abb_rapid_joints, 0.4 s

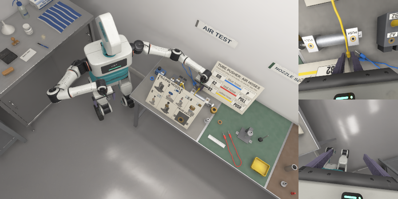R joints 114 45 -87 122 -65 98 -101, 336 -161 1061, 0 0 -100, 0 -100 0, 128. L joints 71 61 -55 45 -114 96 -84, 474 648 898, -4 8 -100, -89 -46 -1, 26. Torso joints 349. Base. Camera 1068 -292 2592, -36 26 -90, 44 89 8
T_ROB_R: MoveAbsJ [114.3,45.4,-86.9,122.0,-64.5,97.9,-101.2], vmax, fine, tool0;
T_ROB_R: g_MoveTo 128.0;
T_ROB_L: MoveAbsJ [71.2,61.1,-55.4,44.5,-114.5,96.1,-83.7], vmax, fine, tool0;
T_ROB_L: g_MoveTo 25.5;
Set_torso [348.9];
Set_base [0.0,0.0,0.0];

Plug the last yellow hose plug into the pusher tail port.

T_ROB_L: MoveAbsJ [70.7,61.1,-55.4,44.6,-114.3,95.7,-83.6], vmax, fine, tool0;
T_ROB_L: g_MoveTo 0.0;
Set_base [-0.1,0.0,0.0];
